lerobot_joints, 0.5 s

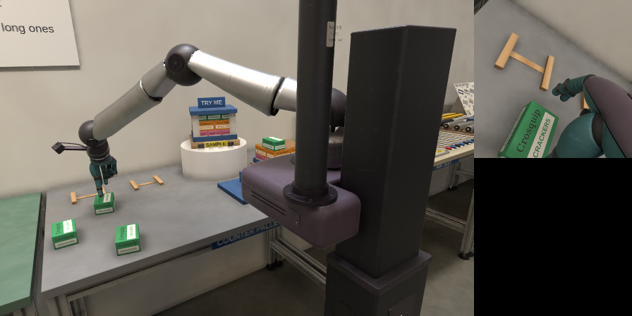R joints -38 71 7 49 -52 46 83, 652 413 899, 0 0 -100, 98 -19 0, 96, tips 15 -13 123, 24 106 124, 6 107 125, -10 40 66, -21 39 59. Torso joints 758. Base. Camera -393 491 1275, 83 -48 -29, -51 -86 -3
{"j1.pos": -38.0, "j2.pos": 71.4, "j3.pos": 7.5, "j4.pos": 49.3, "j5.pos": -51.7, "j6.pos": 45.6, "j7.pos": 83.2, "grip.pos": 100, "thumb_x.pos": 15.0, "thumb_y.pos": -12.6, "thumb_z.pos": 122.9, "index_x.pos": 23.5, "index_y.pos": 105.6, "index_z.pos": 124.1, "middle_x.pos": 6.1, "middle_y.pos": 106.6, "middle_z.pos": 125.4, "ring_x.pos": -9.9, "ring_y.pos": 40.1, "ring_z.pos": 65.8, "little_x.pos": -21.1, "little_y.pos": 39.3, "little_z.pos": 59.3, "t1.pos": 758.4, "forward.pos": 0.0, "left.pos": 0.0, "turn_left.pos": 0.0}

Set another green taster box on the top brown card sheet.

{"j1.pos": -38.3, "j2.pos": 72.7, "j3.pos": 7.0, "j4.pos": 48.9, "j5.pos": -52.0, "j6.pos": 44.8, "j7.pos": 84.0, "grip.pos": 100, "thumb_x.pos": 15.3, "thumb_y.pos": -12.2, "thumb_z.pos": 123.1, "index_x.pos": 23.5, "index_y.pos": 105.6, "index_z.pos": 124.0, "middle_x.pos": 6.0, "middle_y.pos": 106.9, "middle_z.pos": 125.3, "ring_x.pos": -9.9, "ring_y.pos": 40.0, "ring_z.pos": 65.8, "little_x.pos": -21.6, "little_y.pos": 39.3, "little_z.pos": 59.3, "t1.pos": 758.3, "forward.pos": 0.0, "left.pos": -0.1, "turn_left.pos": 0.0}
